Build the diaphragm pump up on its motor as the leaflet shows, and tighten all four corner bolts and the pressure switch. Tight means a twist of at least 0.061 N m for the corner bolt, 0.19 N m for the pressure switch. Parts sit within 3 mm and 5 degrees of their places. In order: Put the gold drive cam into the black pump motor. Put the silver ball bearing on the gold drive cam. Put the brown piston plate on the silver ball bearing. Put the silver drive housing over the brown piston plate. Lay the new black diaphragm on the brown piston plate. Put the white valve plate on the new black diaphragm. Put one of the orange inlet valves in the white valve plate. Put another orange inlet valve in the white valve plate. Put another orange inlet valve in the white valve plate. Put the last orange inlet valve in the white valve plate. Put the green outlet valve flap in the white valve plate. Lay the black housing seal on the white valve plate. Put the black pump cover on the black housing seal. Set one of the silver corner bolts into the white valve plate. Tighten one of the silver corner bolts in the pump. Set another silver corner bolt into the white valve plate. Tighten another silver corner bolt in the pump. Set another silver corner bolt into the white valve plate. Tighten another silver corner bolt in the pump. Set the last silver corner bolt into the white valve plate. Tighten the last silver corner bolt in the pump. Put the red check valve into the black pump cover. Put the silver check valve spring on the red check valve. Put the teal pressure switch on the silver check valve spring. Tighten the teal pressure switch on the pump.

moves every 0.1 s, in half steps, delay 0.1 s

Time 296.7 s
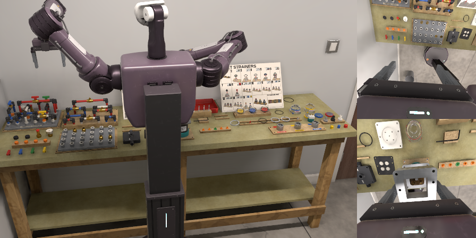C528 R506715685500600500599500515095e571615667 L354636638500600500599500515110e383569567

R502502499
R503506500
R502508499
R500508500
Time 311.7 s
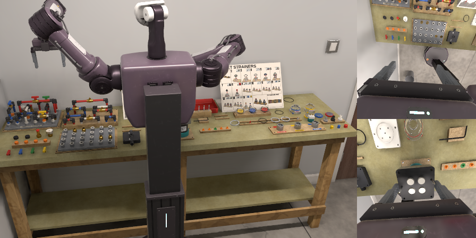C528 R506724685500600500599500515095e569620669 L354636638500600500599500515110e383569568

R502500499500500500511
hold
hold
R503496498
R502476496
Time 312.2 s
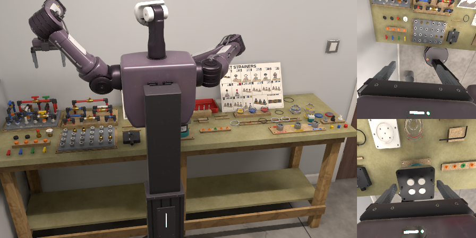C528 R506724686500600500599500515106e569620669 L354636638500600500599500515110e383569568

R500454497
R500430500
R497416505500500500504
R480424523e482460499
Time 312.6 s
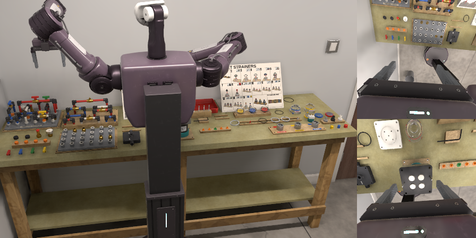C528 R505712686500600500599500515106e572614667 L354636638500600500599500515110e383569568

R462442542500502500500
R447470559
R439498568
R441526567
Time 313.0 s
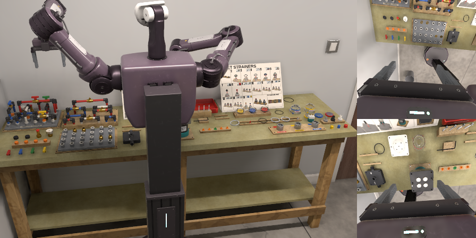C528 R496702697500600500599500514110e559610671 L354636638500600500599500515110e383569568

R449546561500502500500
R457564549
R463578540
R467584539e428548516
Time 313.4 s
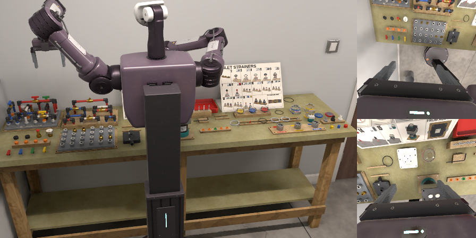C528 R485714710500600499599500513110e544618677 L354636638500600500599500515110e383569567

R470584539
R470582539503502500500
R472578535
R481560525
